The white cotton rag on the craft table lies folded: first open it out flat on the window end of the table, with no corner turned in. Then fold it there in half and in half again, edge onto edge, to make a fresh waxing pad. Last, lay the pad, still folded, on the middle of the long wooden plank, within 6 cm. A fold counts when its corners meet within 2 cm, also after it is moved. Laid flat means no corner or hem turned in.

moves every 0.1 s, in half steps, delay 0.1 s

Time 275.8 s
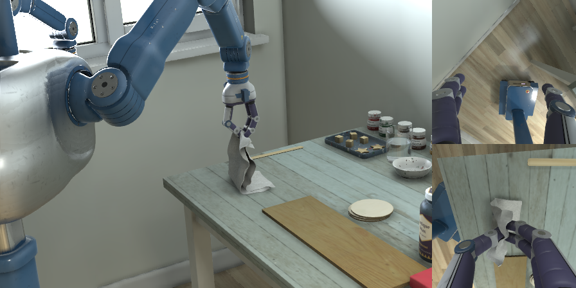C520 R505649692500600501590499544000t500494642i512507645m488507644e482540629 L378641758500600500595500469126t500575645i512426647m488426647e353548683

R503444497499468498500
R506458498497456499500
R506464498497448499500
R506468498500446500500
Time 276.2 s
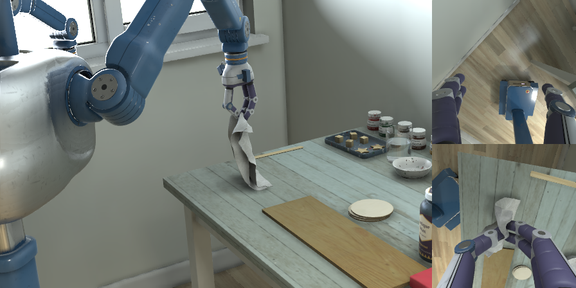C520 R505639692501600501579499562000t500494642i512507645m488507644e480534623 L378641758500600500595500469126t500575645i512426647m488426647e353548683

R506468499500446500500
R506468498498446501500
R506468498500446500500
R509466500500444500500
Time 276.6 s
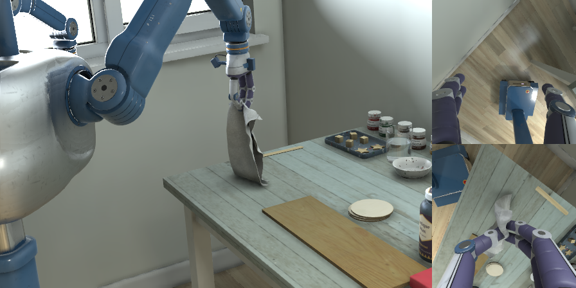C520 R506632693500600500543500590000t500494642i512507645m488506644e480533622 L378641758500600500595500469126t500575645i512426647m488426647e353548683

R511468500499446498500
R512472502499446498500
R514472503499446498500
R517474504500446500500
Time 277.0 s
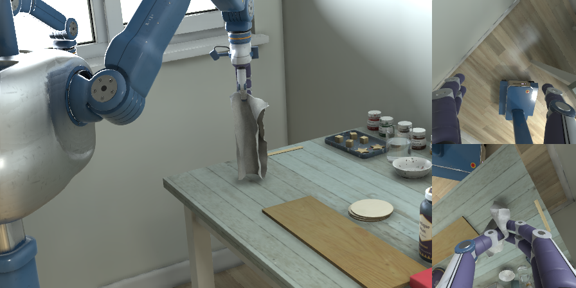C520 R509625694501600501503499600000t500494642i512507645m488506644e479532621 L378641758500600500595500469126t500575645i512426647m488426647e353548683

R519476503500446500500
R521478504500444500500
R522482506499446498500
R526484509499446498500
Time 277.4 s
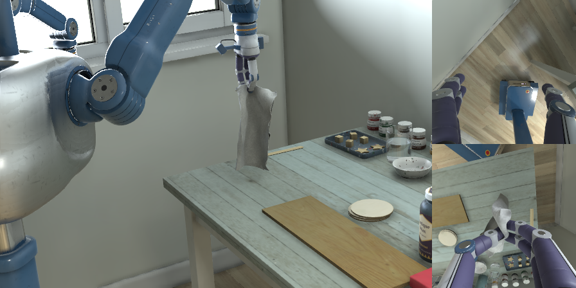C520 R513621696500600501463499593000t500494642i512507645m488506644e480533621 L378641758500600500595500469126t500575645i512426647m488426647e353548683

R526488509499446498500
R527492506500446500500
R527492506500444500500
R527494506499446498500
